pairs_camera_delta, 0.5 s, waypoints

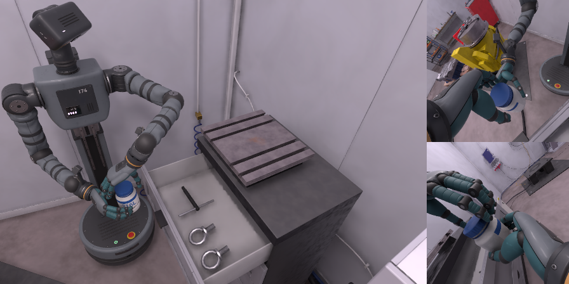R -310 213 980, 95 -2 31, 24 68 -69, 63, tips 10 9 124, 21 85 125, 3 87 125, -12 88 122, -28 79 109. L -308 158 930, 0 76 66, 97 -15 18, 84, tips 15 3 124, 21 -96 125, 4 -96 126, -12 -96 122, -27 -96 107. Camera 1017, 4 -76 -65

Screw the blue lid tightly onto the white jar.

R: position x=+0 y=-2 z=-1 grip=-15 thumb thumb_x=+8 thumb_y=+46 thumb_z=-13 index index_x=+0 index_y=-26 index_z=-4 middle middle_x=+1 middle_y=-17 middle_z=-3 ring ring_x=+0 ring_y=-6 ring_z=+0 little little_x=+0 little_y=+1 little_z=+0 | L: position x=+0 y=+0 z=+1 rotation rx=+0.3 ry=-35.6 rz=-30.4 grip=+1 thumb thumb_x=+0 thumb_y=+0 thumb_z=+0 index index_x=+0 index_y=+0 index_z=+0 middle middle_x=+0 middle_y=+0 middle_z=+0 ring ring_x=+0 ring_y=+0 ring_z=+0 little little_x=+0 little_y=-2 little_z=+0
